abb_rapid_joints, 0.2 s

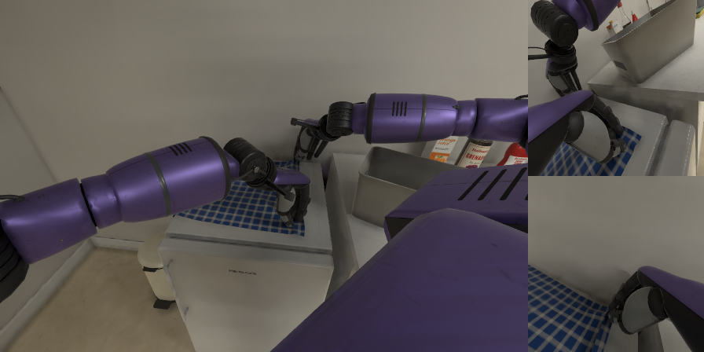R joints -30 95 25 115 42 -58 96, 750 -736 87, 32 7 -95, 69 -70 18, 0, tips 26 78 214, 36 99 219, 7 97 218, -22 95 213, -49 99 191. L joints 91 -22 -95 68 -96 45 -165, 526 -495 27, -9 -7 -99, -21 98 -5, 14, tips 27 -64 217, 37 -103 219, 7 -104 219, -22 -103 213, -48 -107 191. Torso joints 401. Head -38 34. Camera 129 -54 605, 65 -51 -57, -61 -79 1
T_ROB_R: MoveAbsJ [-29.5,94.8,25.4,115.3,41.6,-58.1,95.7], vmax, fine, tool0;
T_ROB_R: g_MoveTo 0.0;
T_ROB_R: Set_thumb [26.2,78.4,214.2];
T_ROB_R: Set_index [36.1,99.4,219.0];
T_ROB_R: Set_middle [7.1,96.8,217.6];
T_ROB_R: Set_ring [-22.3,95.0,212.6];
T_ROB_R: Set_little [-48.6,98.6,191.2];
T_ROB_L: MoveAbsJ [90.8,-21.5,-94.8,67.5,-95.9,45.3,-165.3], vmax, fine, tool0;
T_ROB_L: g_MoveTo 13.6;
T_ROB_L: Set_thumb [26.7,-63.9,216.6];
T_ROB_L: Set_index [36.6,-103.0,219.1];
T_ROB_L: Set_middle [7.2,-104.5,218.9];
T_ROB_L: Set_ring [-21.7,-103.0,212.8];
T_ROB_L: Set_little [-48.1,-106.9,191.4];
Set_torso [401.0];
Set_head [-37.9,34.0];

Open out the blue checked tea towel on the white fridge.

T_ROB_R: MoveAbsJ [-29.5,94.8,25.5,115.3,41.6,-58.2,95.7], vmax, fine, tool0;
T_ROB_R: g_MoveTo 0.4;
T_ROB_R: Set_thumb [29.6,97.8,205.9];
T_ROB_R: Set_index [35.3,84.1,213.6];
T_ROB_R: Set_middle [7.4,92.2,215.6];
T_ROB_R: Set_little [-48.6,99.1,191.2];
T_ROB_L: MoveAbsJ [90.6,-21.5,-94.9,67.5,-95.9,45.2,-165.3], vmax, fine, tool0;
T_ROB_L: g_MoveTo 0.0;
T_ROB_L: Set_thumb [27.7,-80.9,211.6];
T_ROB_L: Set_index [35.6,-93.0,216.1];
T_ROB_L: Set_middle [7.2,-100.5,216.9];
T_ROB_L: Set_ring [-21.7,-100.5,212.8];
T_ROB_L: Set_little [-48.1,-103.4,190.9];
Set_head [-37.9,33.8];
